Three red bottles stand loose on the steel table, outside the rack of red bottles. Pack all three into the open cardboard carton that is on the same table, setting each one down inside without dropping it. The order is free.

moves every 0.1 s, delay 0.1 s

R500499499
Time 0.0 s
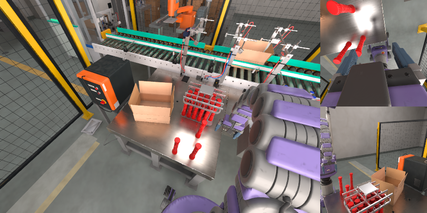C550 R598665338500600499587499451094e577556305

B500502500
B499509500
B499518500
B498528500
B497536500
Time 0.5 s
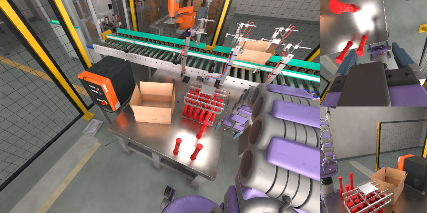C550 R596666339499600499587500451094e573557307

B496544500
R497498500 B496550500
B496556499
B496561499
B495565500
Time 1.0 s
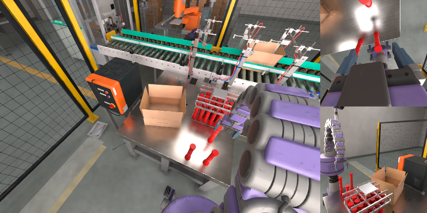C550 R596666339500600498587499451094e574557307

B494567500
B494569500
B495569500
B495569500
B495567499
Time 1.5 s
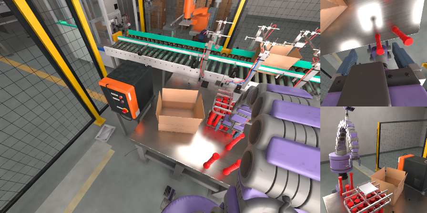C550 R597665338500600498587499451094e576556306

B495563499
B495558500
B496553500
B497547500
B497540500
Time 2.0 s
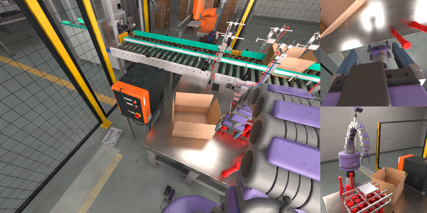C550 R598665338500600498587499451094e578556305

B497531500
B498523500
B499514500
hold
hold
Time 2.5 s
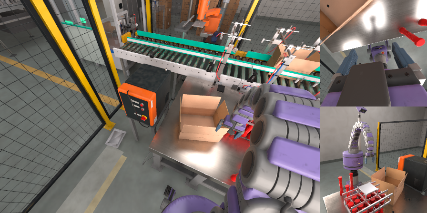C550 R600665337500600498587499451094e580556304

R502499497500500500477 B500500500
R505503492501501499500
R509507485502502499500
R516512476504503498500
R523516471506504497500
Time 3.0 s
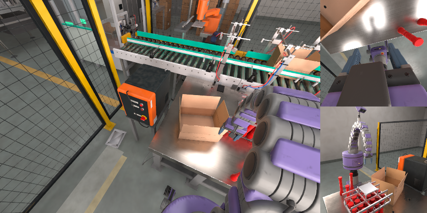C550 R603669332502600502586499449071e581557301

R526519465507506496500
R528518463507507494500
R527517461508508494500
R527516463508508493500
R527517463508507493500
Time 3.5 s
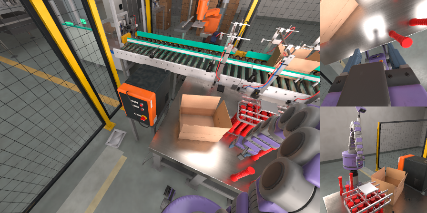C550 R617680314512598515579500438071e594562286

R525518463507507494500
R524516464506506494500
R521514466504505495500
R518510473503503496500
R514507481501502498500
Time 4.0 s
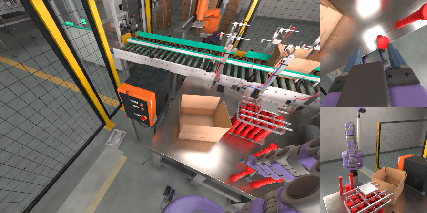C550 R629689296522595523573500431071e607570271

R507503490
hold
R499499499500500499500
hold
R499500500
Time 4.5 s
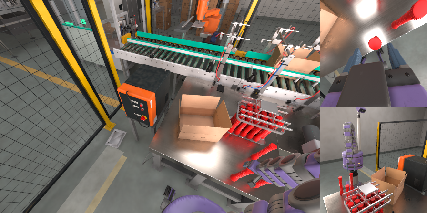C550 R631690294524594523572499430071e609571269

R502508502
R505517504
R506524505
R506525505
R506521504
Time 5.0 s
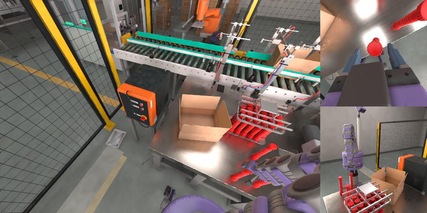C550 R633701296523595523572499430071e614581273

R505516502
R503507501
hold
hold
R499499499500500500460
R499499499500500500460
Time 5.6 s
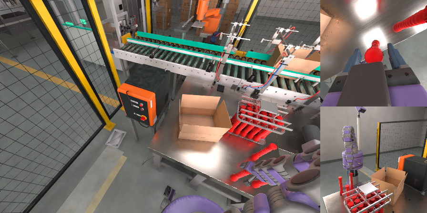C550 R635705297523594523572499430071e617586274

R499499499500500500460
R498499500500500500460
R499499500500500500460
R499498499500500500460
R499498499500500500490
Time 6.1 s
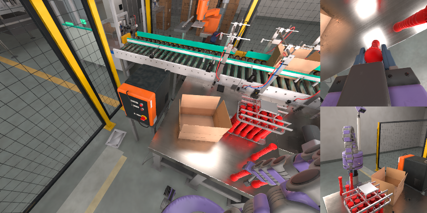C550 R635705297523594523572499430041e617586274

R499498500500500500490
R499499500500500500490
hold
hold
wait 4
R498497499
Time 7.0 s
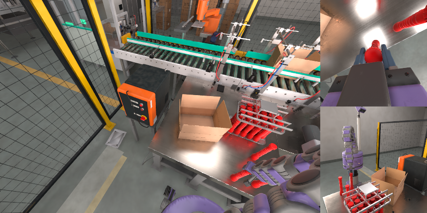C550 R635705297523595523572500430041e617586274

hold
hold
R499498500
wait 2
R499491499
R499481499
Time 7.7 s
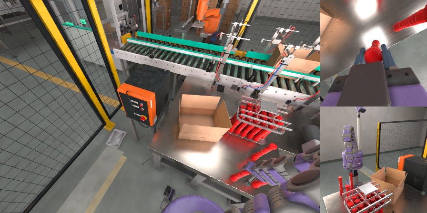C550 R635704296523595523572500430041e616584273

R500470499
R500463501
R498458502
R497454504
R495454507
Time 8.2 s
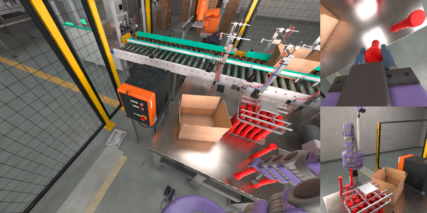C550 R634684297523595523572499430041e607566269

R494456510
R493465510
R494473510
R496486506
hold
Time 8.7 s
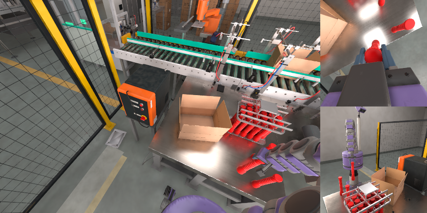C550 R632668302523595523572499430041e597554269

hold
hold
R495488505
R491477511
R486467519500499500500
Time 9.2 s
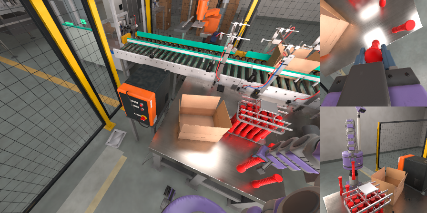C550 R630664304523594523572499430041e593551269

R482463526500498500500
R478464532501498500500
R475467534501497500500
R473470537500497500500
R473472541500497500500
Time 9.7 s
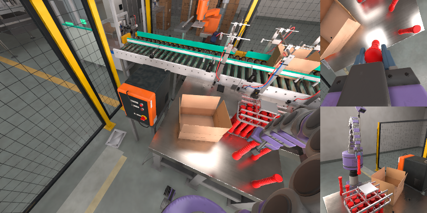C550 R619646321523594524574499433041e577541277

R472477544501497500500
R471481544501497500500
R470483544501496500500
R470485545501496500500
R470489545501497501500
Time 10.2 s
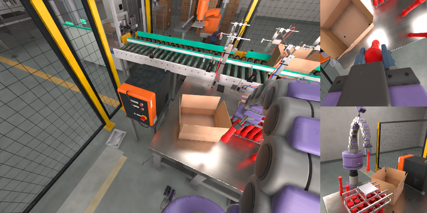C550 R603636345522594525578499438041e562539290

R469493546501497501500
R470493545501496500500
R471493544501496500500
R472495544501497500500
R472500544501497501500
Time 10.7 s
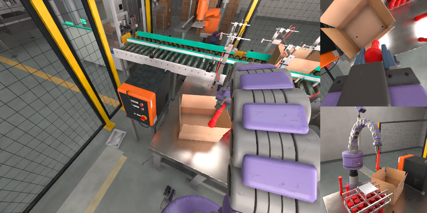C550 R587633370520595526582498442041e552544305

R472503545501496501500
R473508544501496500500
R476519541502497500500
R479533535502497501500
R486543527
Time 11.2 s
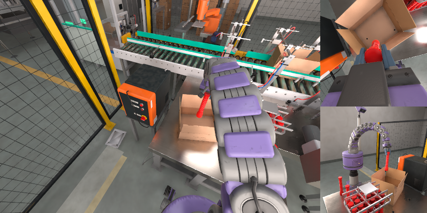C550 R573641392518595527585499447041e549558321

R492549520501498500500
R496553510501498500500
R498554503
R499554497
R500553496
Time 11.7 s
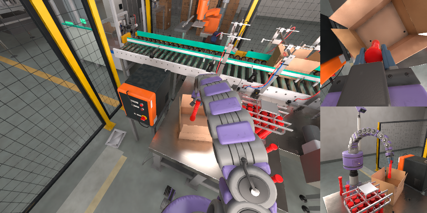C550 R569670398517594528586499449041e549577330

R502550496
R502547497
R502542498
R501536499
R501531499
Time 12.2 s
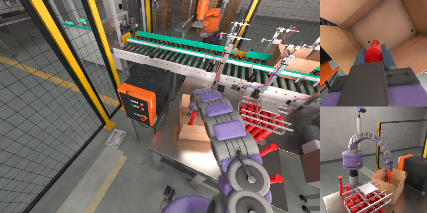C550 R569694398518594528586499449041e552594335

R503525499
R503517499
R500512499
R499506499
hold
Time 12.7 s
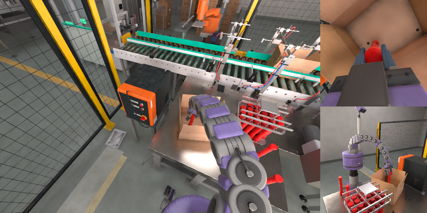C550 R569704398518594528586499449041e553602337

hold
R501499500500499500519
hold
hold
hold
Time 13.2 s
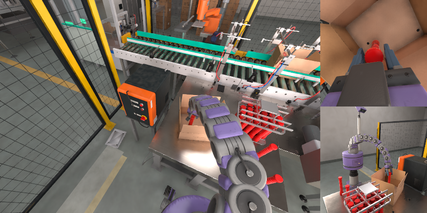C550 R569704398517594528587499450060e554602337

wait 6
R501498498
R502497498
hold
hold
hold
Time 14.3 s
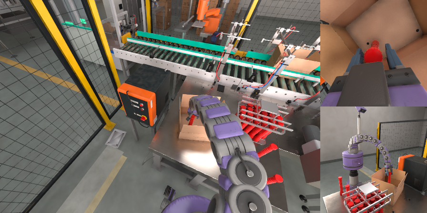C550 R570704398517594528587499450060e554602337

R501487498
R502474498
R505461495
R511456491
R523458484500501500500
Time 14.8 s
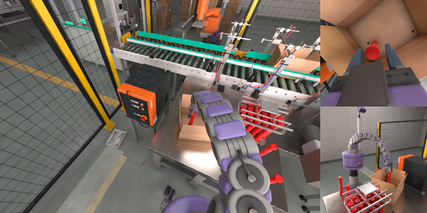C550 R572689397517594529587499450060e553589333

R534468477499502500511
R543477472499503500500
R547487469499503500500
R548491470500503500500
R548496470499503500500
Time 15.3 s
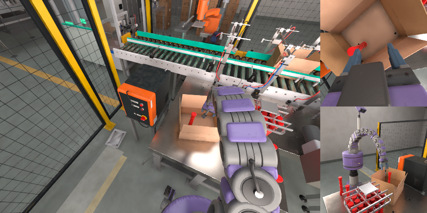C550 R594678383518594529584500446071e565576325

R548497470499503500500
R548498468499504500500
R548499467499504499500
R548499469500504499500
R549499470500504499500
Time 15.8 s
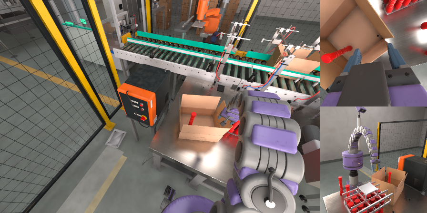C550 R619678368520594527581500441071e585573316

R550500470500505500500
R550501470500504500500
R550502470500504500500
R549504469500504499500
R548507468500504499500
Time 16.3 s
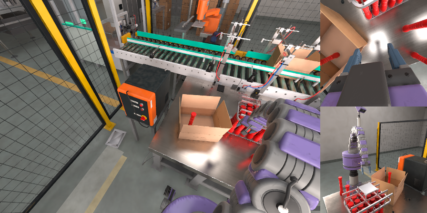C550 R646680352522594525576500435071e605575305

R547508468499504500500
R546509469499503500500
R545509472500503499500
R544509474501503499500
R543511475500503499500
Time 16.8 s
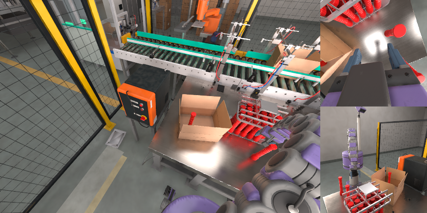C550 R672685336523594524572500431071e624583293

R541511477
R532507482500501499500
R520505487
R509501494
hold
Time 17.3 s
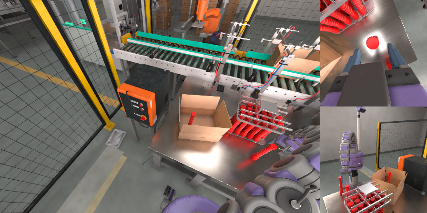C550 R687690328523595523571500429071e633590288

hold
R498498500
hold
R498498500
R497498501
hold
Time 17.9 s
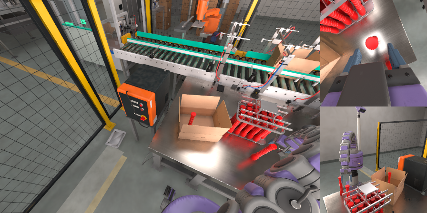C550 R686690328524594523571499429071e633590288

hold
hold
R501507503
R503517506
R504524508
R504526508
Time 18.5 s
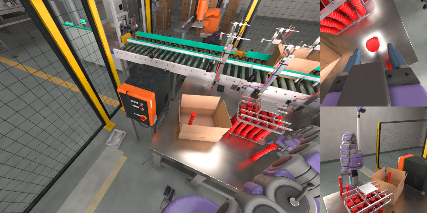C550 R687695330523595523571499429071e634597291

R505522507
R505516505
R502509502
hold
hold
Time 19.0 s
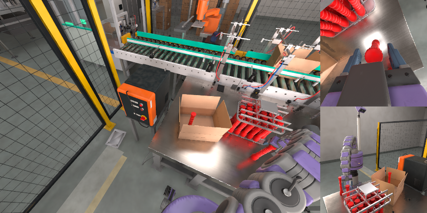C550 R690705333523595523571499429071e636605293

R499497499501500500460
R499498500500500500460
R499498500500500500460
R499498500500500499460
R499498499500500499460
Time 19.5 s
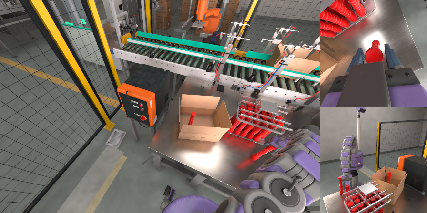C550 R690705333523594523571500429047e636605293

R499498500500500500460
R499498500500500500490
R499498499500500500490
R499498499500500500490
hold
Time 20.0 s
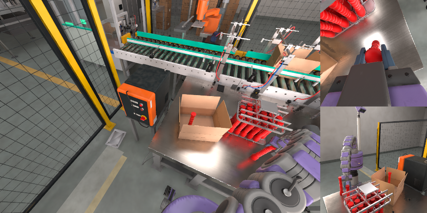C550 R690705333524594523571499429039e636605293

R499498500
hold
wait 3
R499491499
R499482499
R498471499
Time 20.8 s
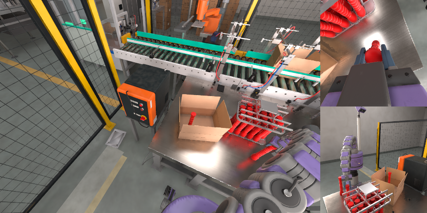C550 R690701333524594523571499429039e635602293

R496465500
R495459501
R495456502
R494456502
R492458502
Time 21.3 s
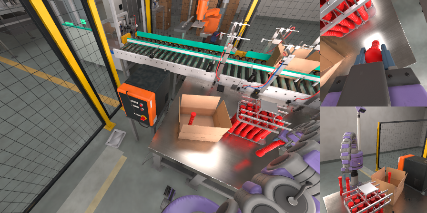C550 R688680334524594523571499429039e631586291

R491464503
R493473503
R496485502
hold
R498498499
